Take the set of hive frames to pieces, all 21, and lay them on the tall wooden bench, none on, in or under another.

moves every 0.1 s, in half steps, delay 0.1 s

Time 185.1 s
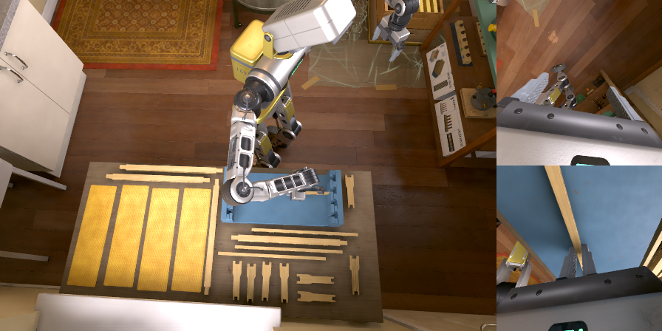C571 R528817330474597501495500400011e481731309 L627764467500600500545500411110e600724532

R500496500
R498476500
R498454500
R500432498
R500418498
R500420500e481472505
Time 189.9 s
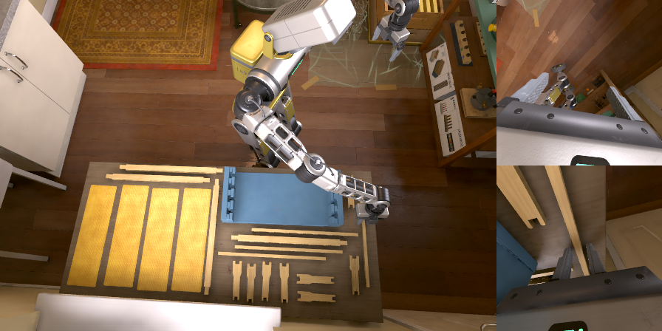C571 R604822297498597474600500495028e540744332 L627764467500600500545500411110e600724532

R500432500
R499408502
R497398505
R489394505
R473398506502502501540
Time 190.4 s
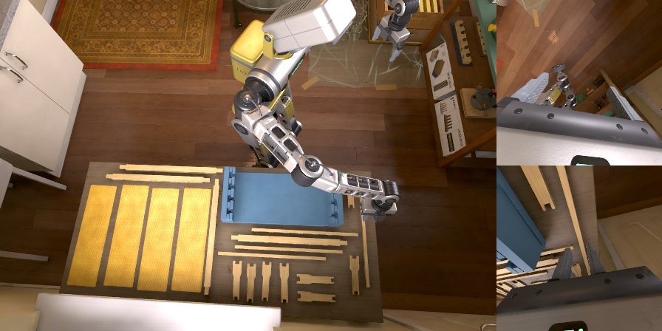C571 R604801298499597474600500495028e536733326 L627764467500600500545500411110e600724532

R453408511506502501540
R434420516508500500540e427446460
R419438521508500500540
R407454524510500500540
R399466524513500501500
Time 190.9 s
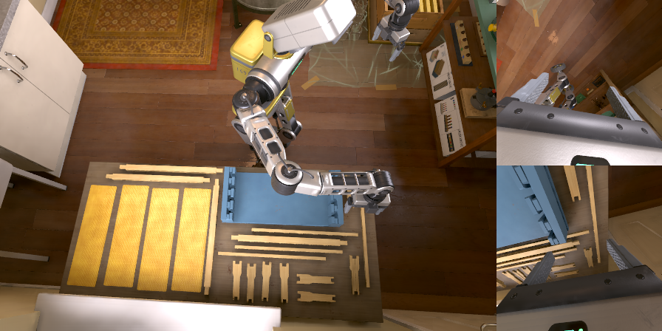C571 R587779302499598479600499494110e518718316 L627764467500600500545500411110e600724532

R393474523513500501500
R393476525511500502500
R393474527511500502500
R395474527513500501500
R395476527513500501500
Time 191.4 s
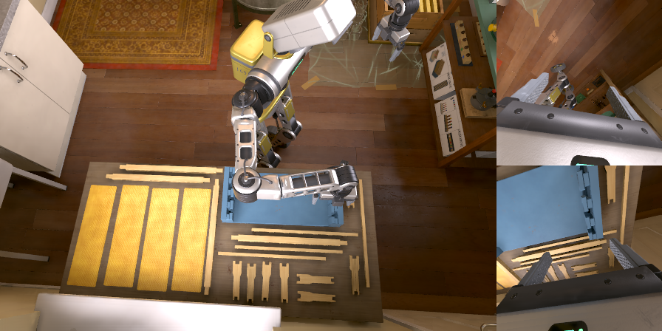C571 R558770309500599489600500495109e489717310 L627764467500600500545500411110e600724532

R395478525513500501500
R397478525511502502500
R410482521511502502500
R430488517508500500500
R461494509
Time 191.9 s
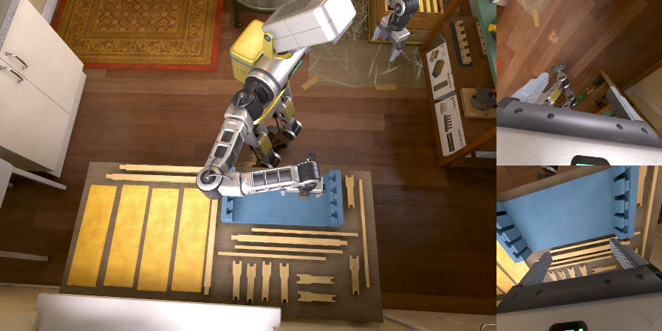C571 R532764315500600499600500494109e462722314 L627764467500600500545500411110e600724532

hold
hold
hold
hold
hold
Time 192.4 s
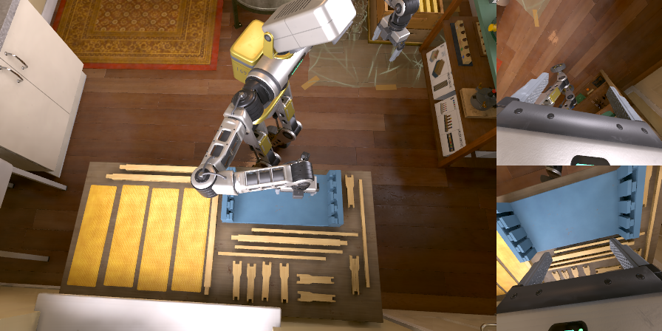C571 R529764316500600500600500494109e458724316 L627764467500600500545500411110e600724532

hold
hold
hold
hold
hold
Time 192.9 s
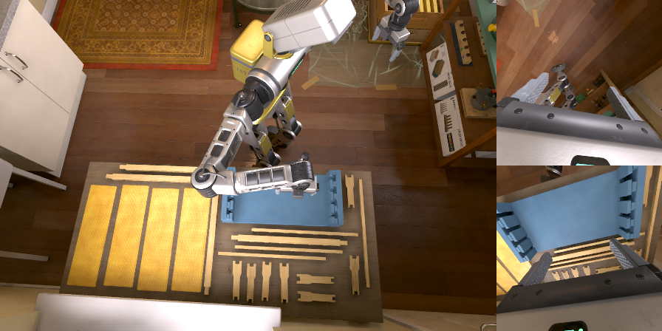C571 R529764316500600500600500494109e458724316 L627764467500600500545500411110e600724532

done
